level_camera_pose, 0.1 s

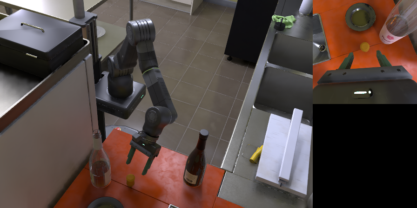R -12 1006 727, -32 85 -41, -80 0 60, 70. Camera 1106, 4 68 74, 100 -7 0
R497752432468585459420500560070

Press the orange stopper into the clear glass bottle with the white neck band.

hold
